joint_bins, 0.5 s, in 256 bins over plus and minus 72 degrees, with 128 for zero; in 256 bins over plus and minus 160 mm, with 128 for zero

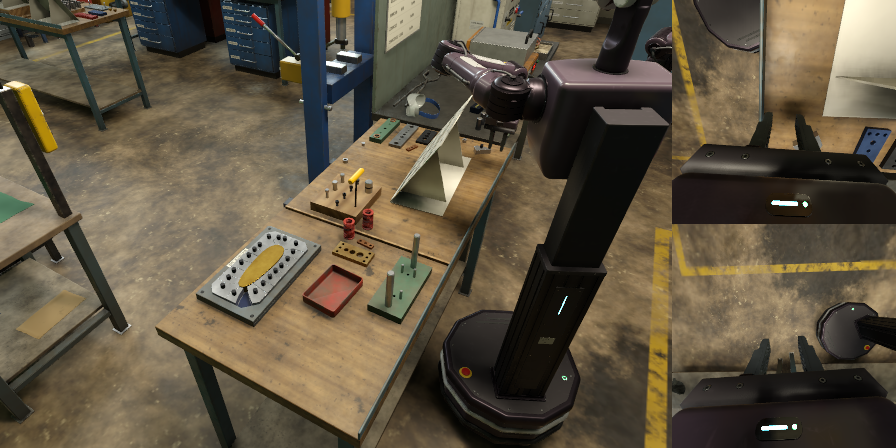R joints 134 57 -141 105 -83 13 60, 439 -393 1074, -7 -18 -98, -93 38 0, 40. L joints 94 28 -110 98 -71 1 134, 465 104 953, -1 0 -100, 42 91 0, 32. Torso joints 815. Base. Camera -1100 587 1826, 77 7 -63, 7 -100 -2

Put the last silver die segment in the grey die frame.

129 128 128 128 128 129 128 92 124 112 125 83 130 140 114 75 126 128 128 128
